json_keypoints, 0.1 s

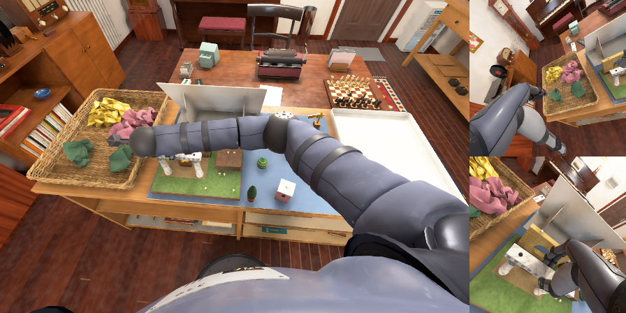R 524 113 174, 0 -2 -100, 96 -28 1, 21, tips 16 27 124, 24 63 125, 7 63 125, -10 42 56, -22 41 51. L 398 463 464, 0 0 -100, -100 0 0, 96, tips 15 12 123, 21 -106 124, 4 -106 125, -13 -107 122, -28 -104 102. Base. Head -11 56. Camera 120 -13 705, 55 -11 -83, -20 -98 0
{"right": {"points": [523.9, 115.5, 293.7, 504.3, 118.8, 173.6, 543.4, 107.5, 173.8], "thumb": [15.7, 27.3, 124.2], "index": [24.2, 62.9, 125.0], "middle": [6.6, 62.9, 125.3], "ring": [-10.0, 42.1, 56.2], "little": [-21.5, 41.3, 51.0]}, "left": {"points": [398.0, 463.3, 584.1, 340.0, 463.2, 464.1, 456.0, 463.2, 464.0], "thumb": [15.0, 12.0, 123.1], "index": [21.1, -105.6, 124.2], "middle": [4.0, -106.2, 125.3], "ring": [-12.6, -106.9, 121.5], "little": [-28.1, -104.4, 102.2]}, "base": [0.0, 0.0, 0.000], "head": [-0.200, 0.979]}

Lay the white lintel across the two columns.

{"right": {"points": [524.0, 115.7, 292.5, 511.5, 117.1, 172.5, 536.5, 109.8, 172.6], "thumb": [17.1, 44.1, 119.6], "index": [22.8, 54.2, 122.3], "middle": [6.0, 54.4, 122.1], "ring": [-10.5, 41.6, 56.7], "little": [-20.9, 40.5, 51.6]}, "left": {"points": [397.8, 462.9, 584.3, 339.7, 462.9, 464.3, 455.7, 462.8, 464.2]}}
